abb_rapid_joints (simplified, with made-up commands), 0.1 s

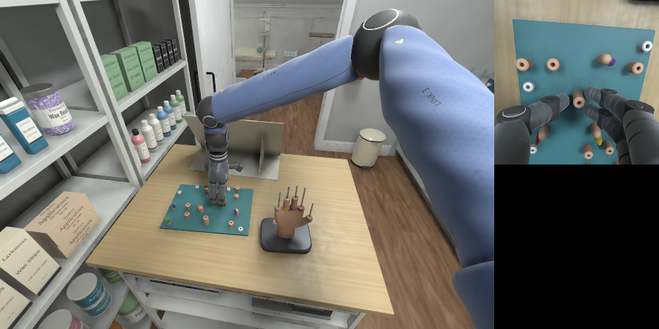R joints 106 8 -121 92 -60 18 2, 762 77 930, -6 1 -100, -99 14 6, 22, tips 0 -23 177, 15 21 178, -15 22 178. Torso joints 741. Camera 145 -5 1569, 79 -2 -62, -3 -100 0
MoveAbsJ [105.8,7.9,-121.1,91.7,-60.4,18.0,1.6], v10, fine, tool0;
g_MoveTo 21.7;
Set_thumb [0.0,-22.6,176.6];
Set_index [15.2,21.2,178.0];
Set_middle [-15.2,22.0,178.3];
Set_torso [740.9];

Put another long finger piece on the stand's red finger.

MoveAbsJ [105.8,8.0,-121.1,91.7,-60.4,18.0,1.6], v10, fine, tool0;
g_MoveTo 19.4;
Set_thumb [0.0,-20.2,176.6];
Set_index [15.2,18.8,178.0];
Set_middle [-15.2,18.9,178.2];
